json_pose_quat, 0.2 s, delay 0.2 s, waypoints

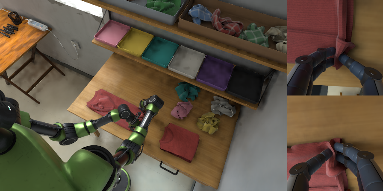R 600 -142 781, 0 0 -100, 0 -100 0, 2, tips 0 -13 146, 12 6 148, -12 7 147. L 453 -141 781, 0 0 -100, 0 -100 0, 4, tips 0 15 146, 12 -6 147, -12 -6 147. Base. Camera 79 -384 2017, 45 22 -86, 46 -89 1
{"right": {"position": [0.600, -0.142, 0.781], "rotation": [0.001, -1.000, -0.001, -0.001], "gripper": 0.002, "thumb": [0.000, -0.013, 0.146], "index": [0.012, 0.006, 0.148], "middle": [-0.012, 0.007, 0.147]}, "left": {"position": [0.453, -0.141, 0.781], "rotation": [0.001, 1.000, 0.001, 0.001], "gripper": 0.004, "thumb": [0.000, 0.015, 0.146], "index": [0.012, -0.006, 0.147], "middle": [-0.012, -0.006, 0.147]}, "base": [0.000, 0.000, 0.000]}

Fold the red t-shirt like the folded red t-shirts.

{"right": {"position": [0.600, -0.142, 0.779], "rotation": [-0.002, -1.000, 0.003, -0.001], "gripper": 0.000, "thumb": [0.000, 0.008, 0.135], "index": [0.012, -0.010, 0.139], "middle": [-0.012, -0.010, 0.139]}, "left": {"position": [0.452, -0.141, 0.779], "rotation": [-0.003, 1.000, -0.003, 0.000], "gripper": 0.000, "thumb": [0.000, -0.006, 0.136], "index": [0.012, 0.011, 0.139], "middle": [-0.012, 0.009, 0.139]}, "base": [0.001, 0.000, 0.000]}
